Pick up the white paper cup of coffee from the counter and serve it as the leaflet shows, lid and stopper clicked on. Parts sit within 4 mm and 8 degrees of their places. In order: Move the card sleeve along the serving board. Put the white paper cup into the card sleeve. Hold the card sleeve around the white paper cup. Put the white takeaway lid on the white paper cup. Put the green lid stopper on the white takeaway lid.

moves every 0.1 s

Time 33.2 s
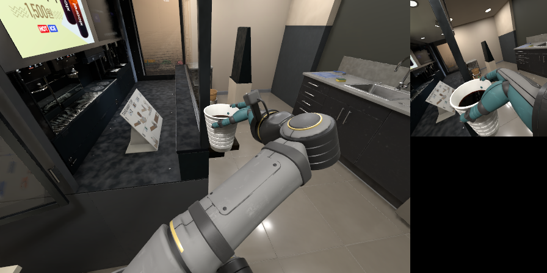C535 R515551341423541549550491586071t511496605i517582606m503576606e480571255

B503465525
B504460528
B504456531
B505452534
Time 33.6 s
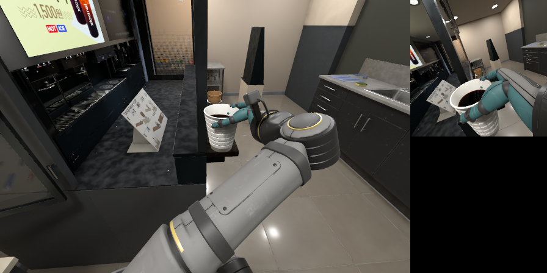C535 R515551341423541549550491586071t511496605i517582606m503576606e479571255

B506449537
B506445540
Rt502511503m500493500 B506441543
B507438545
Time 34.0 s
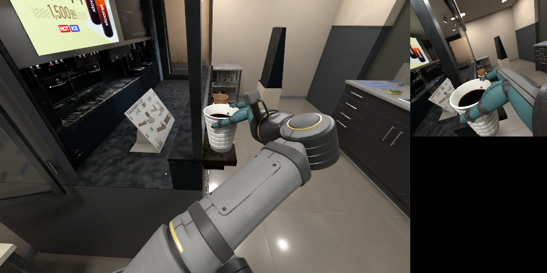C535 R515551341423541549550491586072t512495605i517582606m503576606e478571255

B507435546
B508433548
B508431550
B508429551
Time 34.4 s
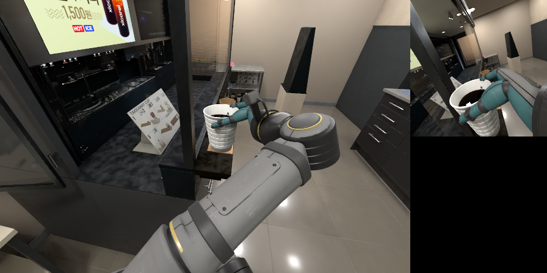C535 R515551341423541549550491586073t512494605i517583606m503576606e478571255

B509428552
B509427553
B509426554
B509425554
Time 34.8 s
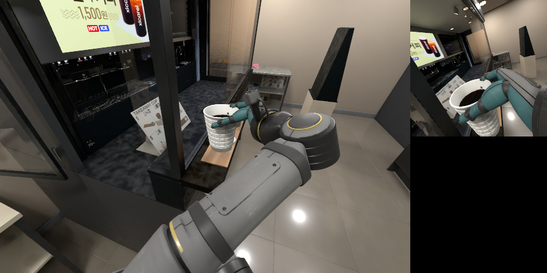C535 R515551341423541549550491586073t512494605i517583606m503576606e478571255

B509425554
B509426554
B509427553
Rt500512502 B509427552
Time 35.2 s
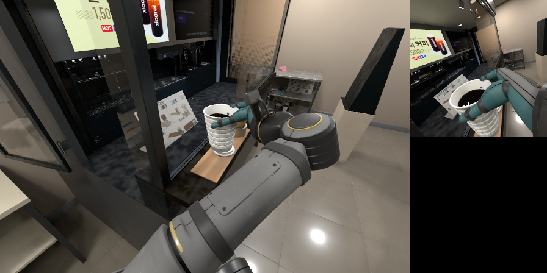C535 R515551341423541549550491586073t512494605i517583606m503576606e478571254

B508429551
B508431550
B508433548
B507435547
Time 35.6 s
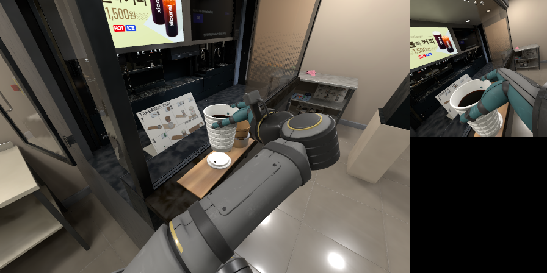C535 R515551341423541549550491586072t511495605i517583606m503576606e478571254

B507438545
B506441542
B506445540
B506448537
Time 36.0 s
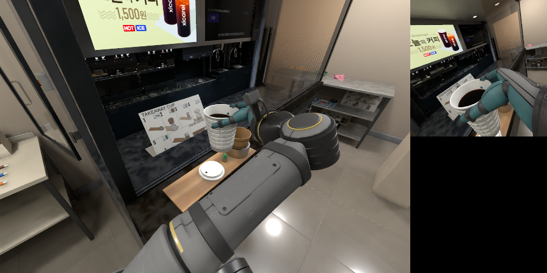C535 R515551341423541549550491586072t511495605i517583606m503576606e478571255

B505452534
B504456532
B504461529
B503465525
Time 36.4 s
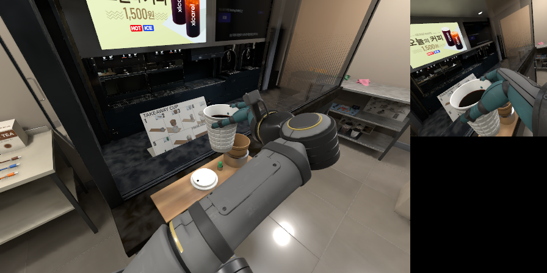C535 R515551341423541549550491586072t511495605i517583606m503576606e479571255

B503470521
B502475518
B502480515
B501485511
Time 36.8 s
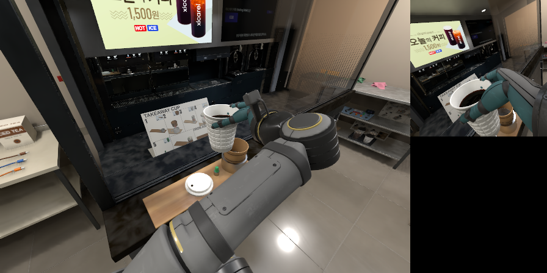C535 R515551341423541549550491586072t511495605i517583606m503576606e480571255

B501490507
B500495503
hold
hold
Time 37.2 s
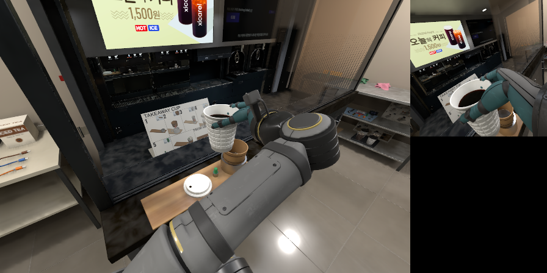C535 R515551341423541549550491586072t511495605i517583606m503576606e481571256

hold
hold
hold
R503501504
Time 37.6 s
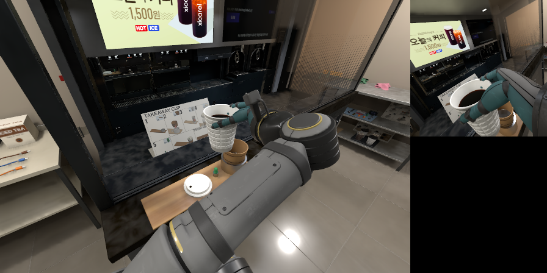C535 R515551341423541549550491586072t511495605i517583606m503576606e481571256

R505503507
R510506513500499501500
R514509519t502512502
R520513526500498501500
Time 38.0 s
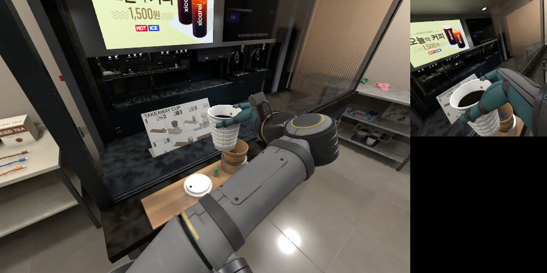C535 R519553345422540548549491587072t511495605i517583606m503576606e484569257

R524516531500498501500e524481515
R526518533501498501500e527481517
R526518532e527483518
R522516529
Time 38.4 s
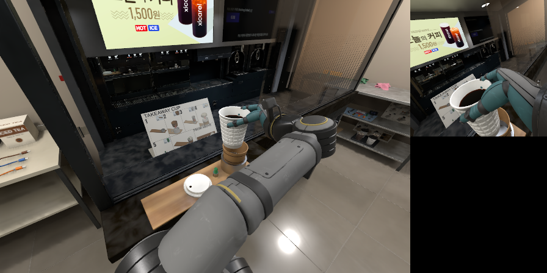C535 R527559356420539546547491588072t512495605i517583606m503576606e492562262

R519513525500500500500
R514510519
R510507513
R505504507
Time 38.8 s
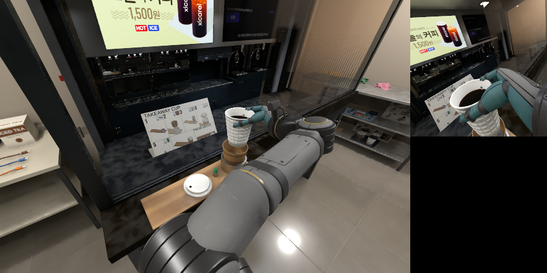C535 R532563362420539546547491588072t512495605i517583606m503576606e499559266

hold
hold
hold
hold
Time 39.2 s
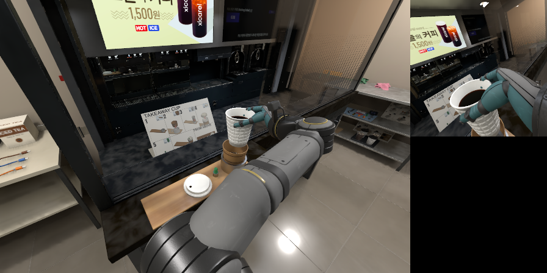C535 R532563362421539546547491588072t512495605i517583606m503576606e500559266

hold
hold
R500504501500500501500
R499511502
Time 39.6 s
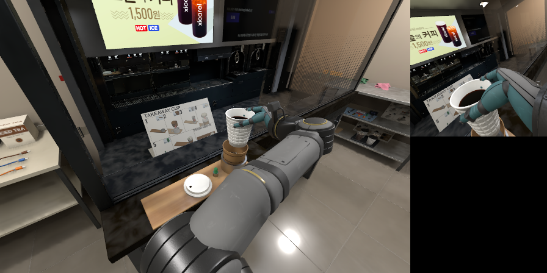C535 R532564362420539546547491588072t512495605i517583606m503576606e500559266

R498521502500500502500
R498529503501500503500
R498537502
R499540502500500502500e501499502
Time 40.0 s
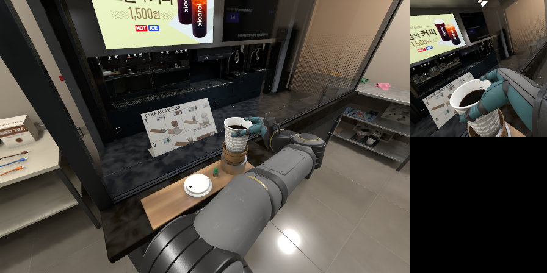C535 R531574363419536547547492588072t512495605i517583606m503576606e500559265

R499538501
R500532501
R500524500
R500517500
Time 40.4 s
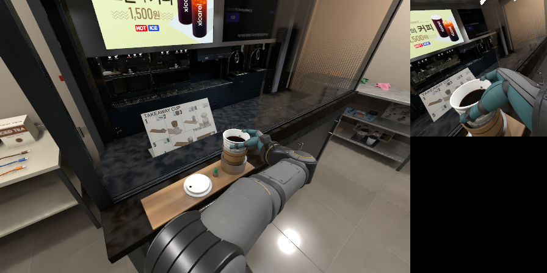C535 R531585363419536547547492588072t512495605i517583606m503576606e501558266

R500513501
R500511501t501509502i500497501m501495500
Rt500503501i500499500m500498500
Rt500499500i500501500m500501500
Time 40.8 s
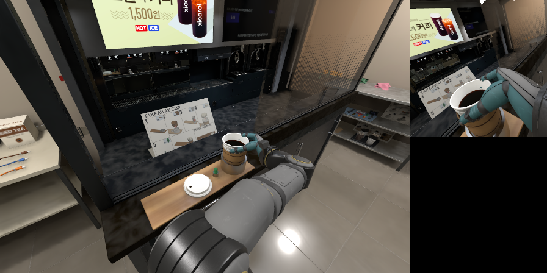C535 R531588363419536547547492588075t511492604i517583606m503576606e502558266

hold
Rt501501500i500502499m500502500
Rt501500500i500502499m500503500
Rt501497499i500507497m500508500
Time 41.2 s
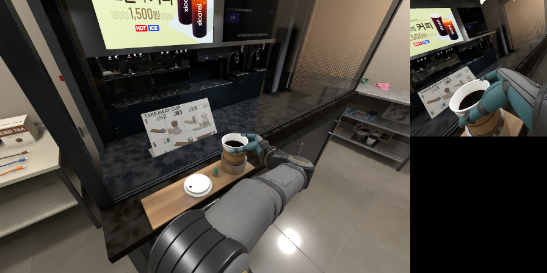C535 R531588363419536547547492588079t511490603i517584606m503579606e502558266

Rt501490495i501516492m500519496
Rt506484490i501522485m500527489
Rt502487492i501519488m500516492
Rt499495496i500506494
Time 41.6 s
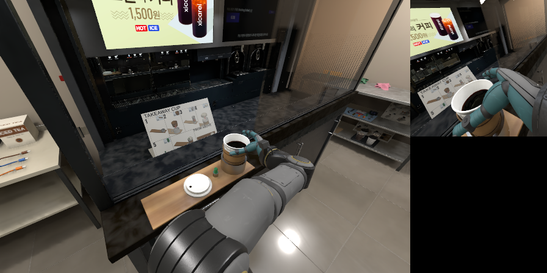C535 R531588363419536547547493588081t515476595i518605594m503603598e502558266

Ri500498501
Rt499502501i500496503m500499500
hold
hold
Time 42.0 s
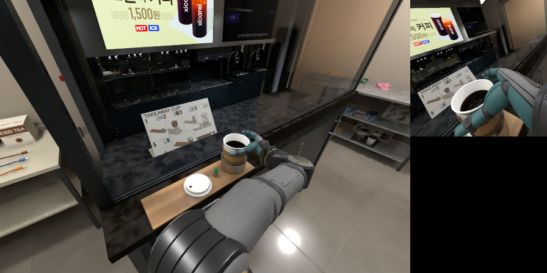C535 R531588363419536547547493588081t513477596i518602596m503602598e502558266

hold
hold
hold
hold
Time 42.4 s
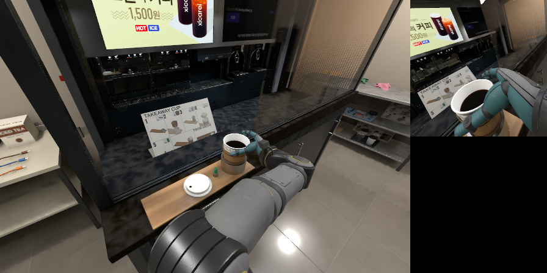C535 R531588363419536547547493588081t513477596i518601597m503602598e502558266

hold
R504496499499500499500
R510491495497500498500
R521481490494499496500
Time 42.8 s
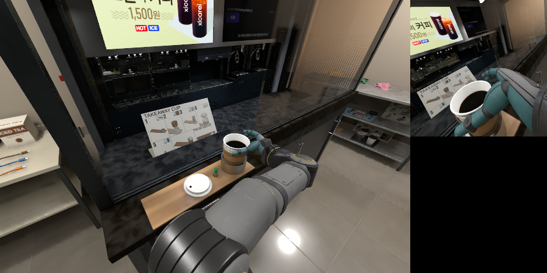C535 R533587362420538546547494588081t513477596i518601597m503602598e502558266

R528474486492499494500
R523472483488499489500
R509474481486498483500e489503502
R485481482484497475500e473509496
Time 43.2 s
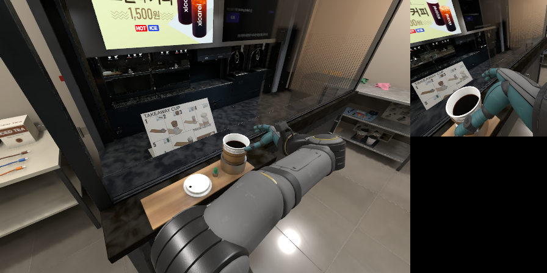C535 R540578355425555538545499589081t513477596i518601597m503602598e502558267

R464489483483496468500e461516491
R450494485483495465500e454522486
R443497484483495463500e453527485
R440503484484494463500e453532485
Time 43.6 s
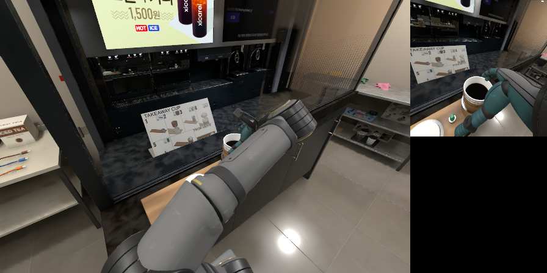C535 R524577349453586520540500592081t513477596i518601597m503602598e488564264

R438513484485494463500e454538483
R441533484488494466500e455546478
R447551486490495470500e459553473
R457557488493496476500e467552472
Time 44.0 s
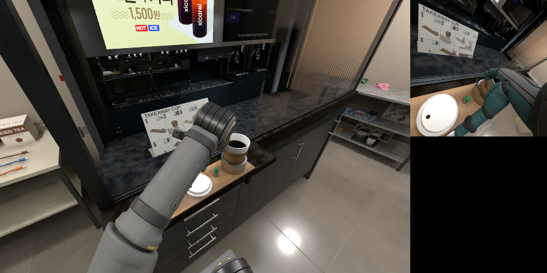C535 R506589343490599506533498594081t513477596i518601597m503602598e472579257

R467553491495497481500e477546475
R478540493497498487500
R486528496498498492500
R493515498e501508490
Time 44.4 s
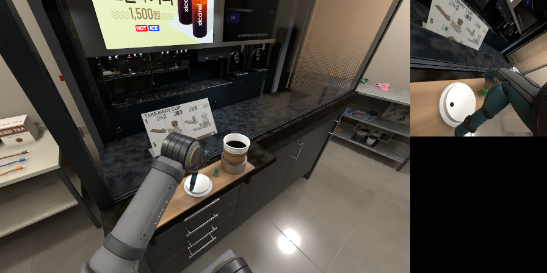C535 R498603340505600502531496595081t513477596i518601597m503602598e466593249

Re503501494
hold
hold
hold
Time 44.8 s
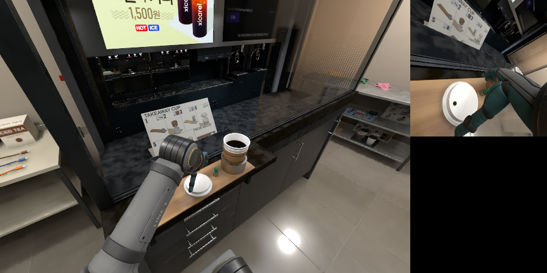C535 R498603340506600502530496595081t513477596i518601597m503602598e467593248

hold
hold
R500506501e504498494
R499513501e507497489
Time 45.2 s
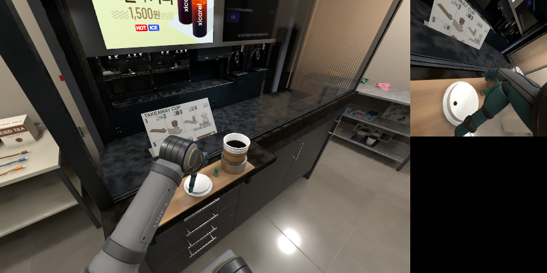C535 R498604340506600502530496595081t513477596i518601597m503602598e467593247

R499519500e507499486
R499522500t500501501i500497502m500498502e507500486
R500521500t500503502i500495503m500495503e508499487
R500517500t500503502i500495503m500495503e508498490
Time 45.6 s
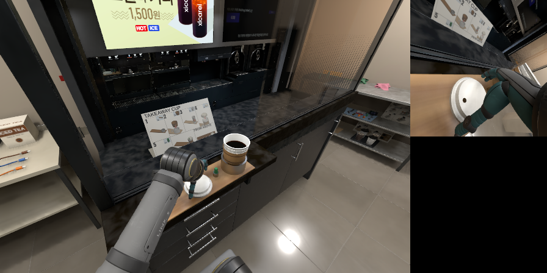C535 R497612340506600502530496595081t513479597i518598599m503599600e470592243

R500510501t500503502i500495503m500495503e505498494
R500505501t500503502i500496503m500496503e502500497
Rt500503502i500496503m500496503e501500499
Rt500503501i500495503m500495503
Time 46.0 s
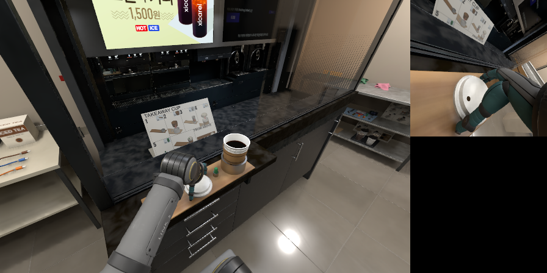C535 R497614340506600502530496595081t513482600i518593602m503593604e471592241

Rt500503501i500493503m500494502
Rt500504502i500493502m500494501
Ri500495502m500494501
Rt500499500i500502500
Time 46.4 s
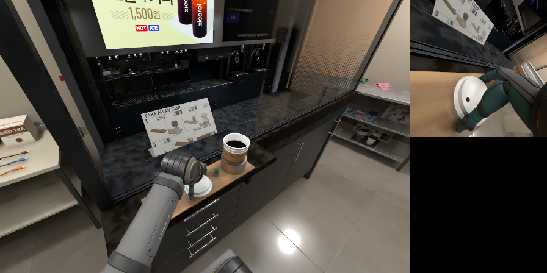C535 R497613340506600502530496595081t513484601i518589604m503590605e471592241

Rt500499499
Rt500505501i500499500m500501500
Rt500510503i500496501m500499500
hold
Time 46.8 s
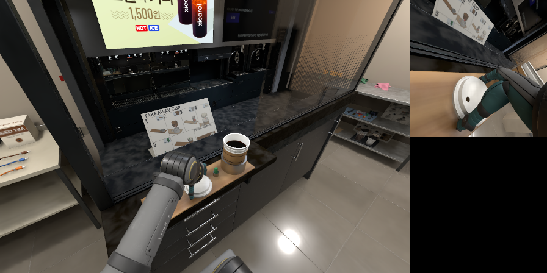C535 R497613340506600502530496595081t513485601i518589604m503590605e471592241

Rm500498500
Rt500507502
Rt500506502m500497501
hold
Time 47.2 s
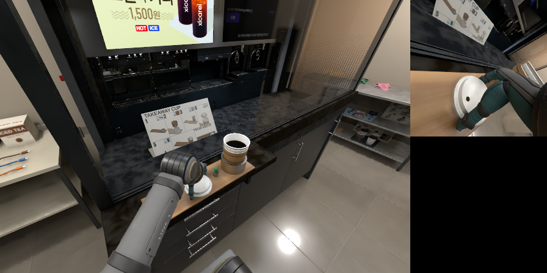C535 R497613340506600502530496595081t513486601i518589604m503590605e471592241

hold
R501497502
R501493502
R501489502
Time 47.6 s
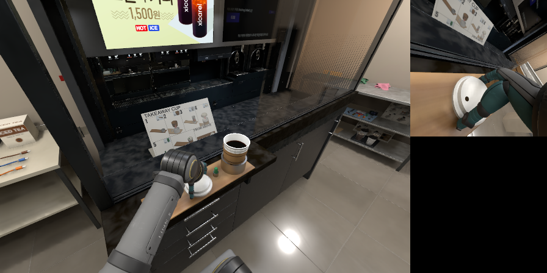C535 R497612340505600502530497595081t513486602i518589604m503590605e471591241

R501486502500498499500
R503484503500493499500
R505482504500488500500
R507477505500482500500
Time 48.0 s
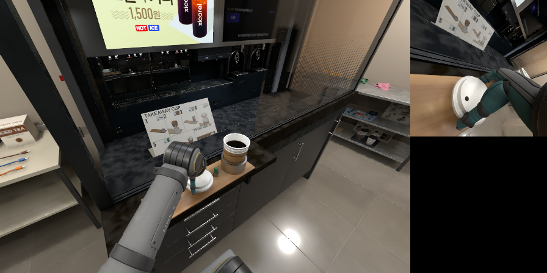C535 R498606340506600503521496598081t513486602i518589604m503590605e473588242

R509472507500477500500e525468504
R511467508500473500500e530463507
R512464509500470500500e535462510
R513463509500469500500e538462513
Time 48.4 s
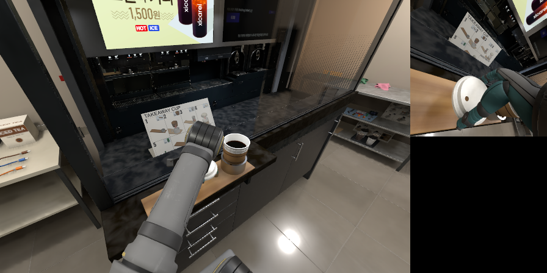C535 R501595343505600504489496599081t513486602i518589604m503590605e483576244

R513463509500469500500e540465516
R513463510500469500500e540468520
R514464511500469500500t499505501m501497500e539471525
R518468513500469500500
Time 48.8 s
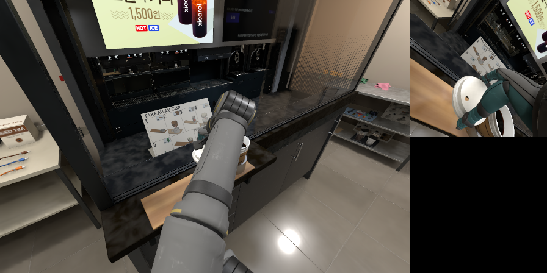C535 R506582346503600506454497589081t513487602i518589604m503591605e496564250

R523474517500469500500
R529482521500468500500
R535489525500468500500
R538493527500469500500
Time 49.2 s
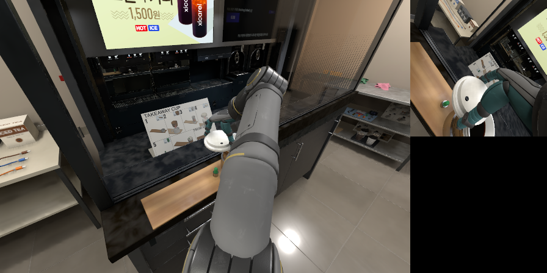C535 R516576352501600506424497565081t513487602i518589604m504591605e510557263

R538495528500470500500
R534496525500474500500
R529498522500478500500
R521498516500483500500
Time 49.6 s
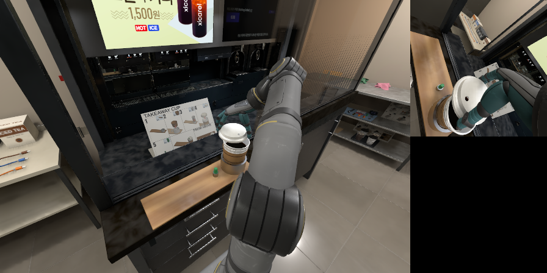C535 R527575360499600506408497540081t513487602i518589604m504591605e523556281

R514499511500488500500
R508499506t499504501i499495502
hold
hold
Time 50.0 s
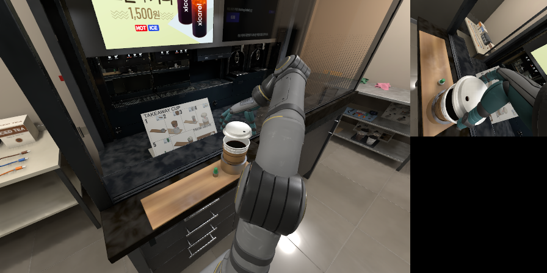C535 R530574362499600506405497532081t513486602i518589604m504591605e527557287

hold
hold
hold
hold
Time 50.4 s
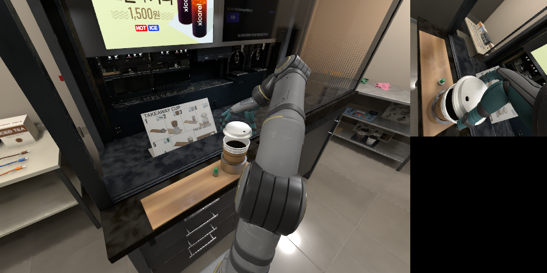C535 R530574362499600506405497532081t513486602i518589604m504591605e527557287

R500503500500500502500
R502507500500500504500
R504512500500500506500
R505516500500500507500
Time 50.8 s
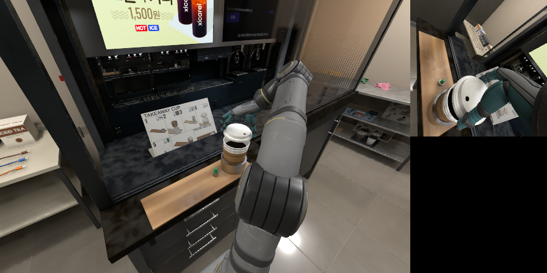C535 R530577362494600506406492532081t513486602i518589604m504591605e527557287

R505516500500500507500
R504513500501500506500
R502510500
R500508500
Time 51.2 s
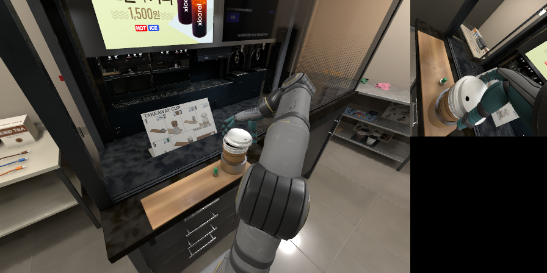C535 R532581362488599507406486532081t513486602i518589604m504591605e527557286

R498505501
R496503502
R495502502
R495501502499500499500
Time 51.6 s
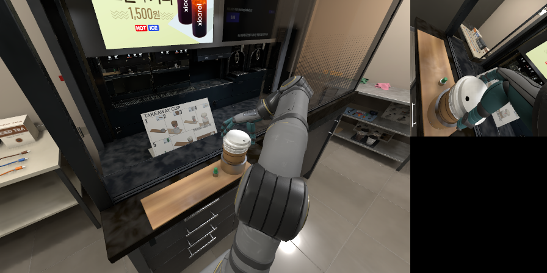C535 R531583362488599507406486532081t513486602i518589604m504591605e527557286

R496501502499500497500
R497502502498500494500
R498503501497500491500
R499504501497500491500
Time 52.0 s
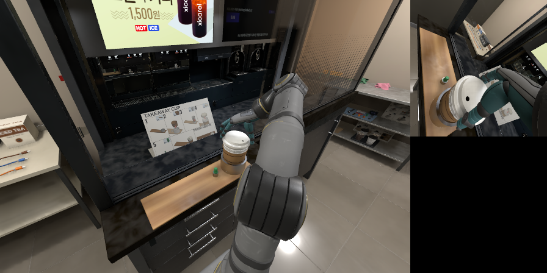C535 R530584362495600505406494532081t513486602i518589604m504591605e527557286

R499504501498500493500
R500504501
hold
hold
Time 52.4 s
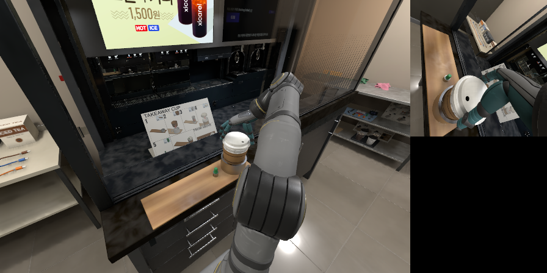C535 R530585362499600503405498532081t513486602i518589604m504591605e526557286

hold
R500503501t500508502i500490503m500494501
R500505501t500513503i499486503m500492501
R500507501
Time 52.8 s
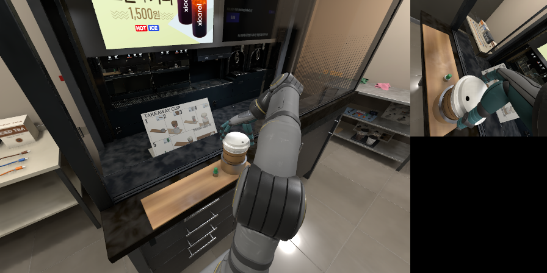C535 R530585362499600504405498532081t513487602i518589604m503590605e526557286

R500508501499500500500t500513503
R500509501
R501511501
hold
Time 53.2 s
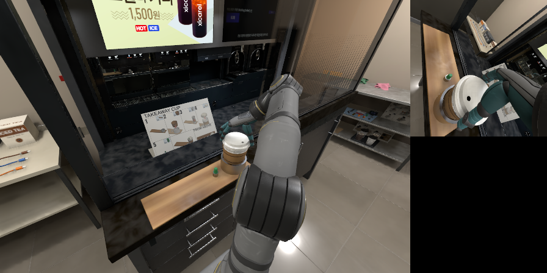C535 R530586362499600504405498532081t512486602i517589604m503590604e526557286

Rt501517503i500490503m501495501
hold
hold
hold
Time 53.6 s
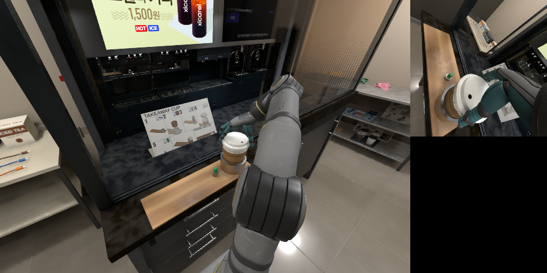C535 R530586362499600504405498532081t512490603i518593603m503593604e526557286

hold
R498503502t500507502i500493503m500496501
R498499502t500499500i500499500m500499500
R498499502i500501500m500501500
